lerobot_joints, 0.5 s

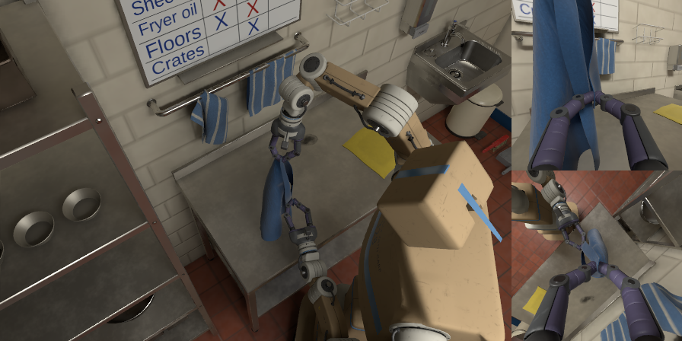R joints 158 -21 143 94 75 49 -137, 389 -227 1377, 10 14 -98, 99 -5 9, 0, tips 0 -5 146, 0 5 147. L joints 22 -5 -74 71 11 14 111, 341 -227 1127, 40 -90 17, -91 -41 0, 0, tips 0 2 146, 0 -8 147. Torso joints 694. Camera 298 440 2299, 14 -55 -83, -98 -20 -3
{"right_j1.pos": 157.7, "right_j2.pos": -20.8, "right_j3.pos": 143.3, "right_j4.pos": 94.1, "right_j5.pos": 75.2, "right_j6.pos": 49.0, "right_j7.pos": -137.0, "right_grip.pos": 0, "right_thumb_x.pos": 0.0, "right_thumb_y.pos": -5.3, "right_thumb_z.pos": 145.8, "right_index_x.pos": 0.0, "right_index_y.pos": 5.3, "right_index_z.pos": 147.3, "left_j1.pos": 22.1, "left_j2.pos": -5.3, "left_j3.pos": -74.2, "left_j4.pos": 71.0, "left_j5.pos": 10.6, "left_j6.pos": 14.4, "left_j7.pos": 111.2, "left_grip.pos": 0, "left_thumb_x.pos": 0.0, "left_thumb_y.pos": 2.1, "left_thumb_z.pos": 146.4, "left_index_x.pos": 0.0, "left_index_y.pos": -8.3, "left_index_z.pos": 146.7, "t1.pos": 694.2}

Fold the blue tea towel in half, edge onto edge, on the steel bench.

{"right_j1.pos": 158.9, "right_j2.pos": -19.7, "right_j3.pos": 142.6, "right_j4.pos": 97.6, "right_j5.pos": 73.0, "right_j6.pos": 49.4, "right_j7.pos": -123.5, "right_grip.pos": 0, "right_thumb_x.pos": 0.0, "right_thumb_y.pos": 21.8, "right_thumb_z.pos": 128.2, "right_index_x.pos": 0.0, "right_index_y.pos": -34.0, "right_index_z.pos": 118.2, "left_j1.pos": 25.7, "left_j2.pos": 0.9, "left_j3.pos": -74.0, "left_j4.pos": 82.6, "left_j5.pos": 4.9, "left_j6.pos": 4.1, "left_j7.pos": 113.6, "left_grip.pos": 0, "left_thumb_x.pos": 0.0, "left_thumb_y.pos": -26.4, "left_thumb_z.pos": 127.1, "left_index_x.pos": 0.0, "left_index_y.pos": 31.8, "left_index_z.pos": 118.2, "t1.pos": 694.2}
